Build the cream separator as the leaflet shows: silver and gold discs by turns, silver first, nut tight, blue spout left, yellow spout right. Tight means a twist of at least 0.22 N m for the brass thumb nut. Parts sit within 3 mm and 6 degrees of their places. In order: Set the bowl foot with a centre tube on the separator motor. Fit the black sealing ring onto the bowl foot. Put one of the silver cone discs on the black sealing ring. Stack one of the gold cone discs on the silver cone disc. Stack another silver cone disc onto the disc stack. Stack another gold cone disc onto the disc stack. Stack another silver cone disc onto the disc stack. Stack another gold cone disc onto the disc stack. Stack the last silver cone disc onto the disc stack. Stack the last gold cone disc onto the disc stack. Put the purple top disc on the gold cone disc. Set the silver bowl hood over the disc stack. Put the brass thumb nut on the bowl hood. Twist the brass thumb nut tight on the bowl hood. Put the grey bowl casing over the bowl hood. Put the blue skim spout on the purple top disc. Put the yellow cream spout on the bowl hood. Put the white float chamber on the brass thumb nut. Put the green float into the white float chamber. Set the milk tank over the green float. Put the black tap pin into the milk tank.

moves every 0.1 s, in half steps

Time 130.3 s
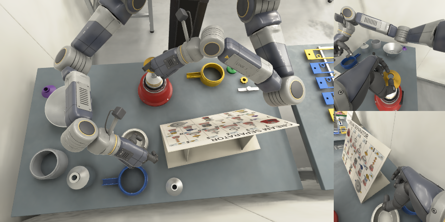C570 R488654274532588534571502429032t516514608i515579609m506544574r490540566l479539560e423631342 L491638347461579546577501564011t518472607i518437609m506455563r490457555l478458551e600629315

L501514501
L501534501
L501552501
L503564503
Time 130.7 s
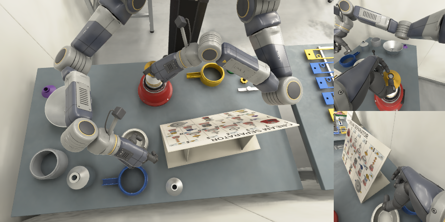C570 R488654274532588534571502429032t516514608i515579609m506544574r490540566l479539560e423631342 L491646347461580547577500564011t518472607i518437609m506455563r490457555l478458551e602634318

L503568503e521538530
L501556501
L501540501
L500520503
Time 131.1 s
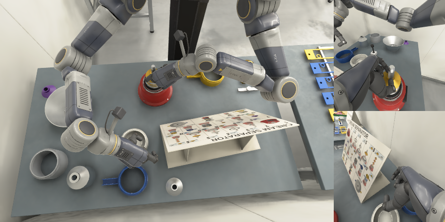C570 R488654274532588534571502429032t516514608i515579609m506544574r490540566l479539560e423631342 L491658347461580547577500564011t518472607i518437609m506455563r490457555l478458551e605641324

hold
L501500501
hold
R503496500 Lt499498498i501506497
R508482488501504499500 Lt499499499i500502499
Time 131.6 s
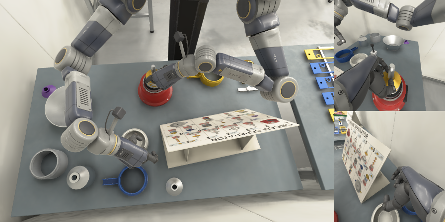C570 R488654274532588534570502429032t516514608i515579609m506544574r490540566l479539560e423631342 L491659347461580546577500564011t518472607i518437609m506455563r490457555l478458551e606642324

R512470471503510497500 L504494499t500501500i500499500
R497480446506514495500 L512478489t500502500i500498500
R482502425510518491500 L521460479t500504500i500496500
R482534420514520485500 L529448469t499510500i498488499m500501505r500501504l500501504
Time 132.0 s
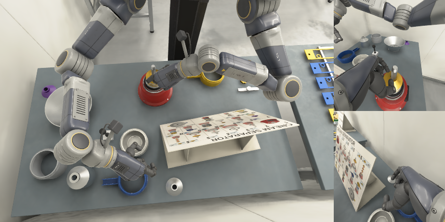C570 R488650263540585536563503422032t516514608i515579609m506544574r490540566l479539560e429627335 L494654344461580546577500564015t517474607i518435609m506455563r490457555l478458551e608639323

R491562427515520484500 L537446464499502499500t498510501i497485501m500502507l500501503e537456496
R508580440511522488500 L554464465499504499500t498509501i498489501m500502507r500502507l501502505e556466517
R521588449505524493500 L569488466497506500500m500500506r500501503l500500503e571490544
R534590457499524501500 L575514470497506500500t500502500m500500505r500500502l500500503e573510564
